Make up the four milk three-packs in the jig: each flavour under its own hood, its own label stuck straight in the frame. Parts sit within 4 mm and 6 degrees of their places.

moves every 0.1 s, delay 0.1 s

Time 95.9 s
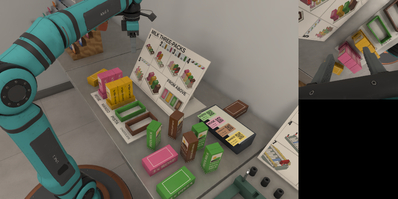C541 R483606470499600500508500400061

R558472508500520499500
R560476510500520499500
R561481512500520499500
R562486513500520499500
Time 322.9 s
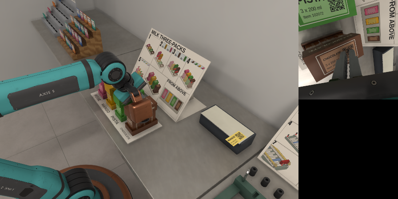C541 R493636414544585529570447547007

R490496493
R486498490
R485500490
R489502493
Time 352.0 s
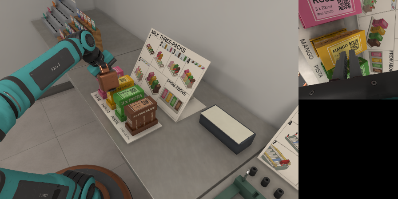C541 R461632450544585530570447548007

R495485497
hold
hold
hold
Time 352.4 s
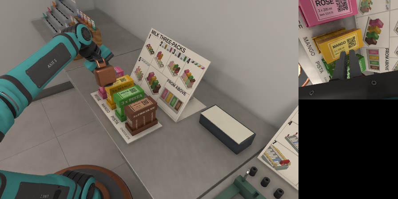C541 R460627448544585530570447548007

R490487494499500501540
R481475487499500501540
R473465482499500501540
R472464481499500501540
R474467484499500501532
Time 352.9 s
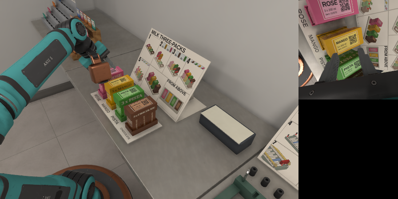C541 R455620445543585529571448548048

R477470485
R481474488
R483477490500500501500
R486481493
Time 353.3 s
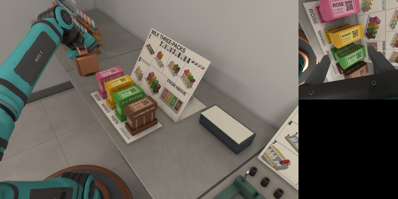C541 R447610440543586528571449548080

R489485494
R493491496499500501500
hold
hold
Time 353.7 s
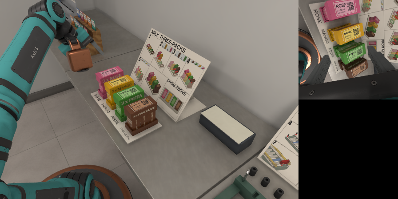C541 R444605437542586528571449548080

hold
hold
hold
hold
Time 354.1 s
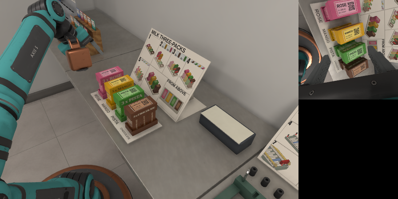C541 R443604437541587528572450549080

hold
hold
hold
hold
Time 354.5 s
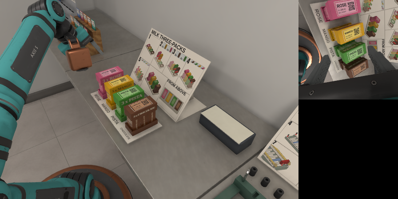C541 R443604437541587528572450549080

done
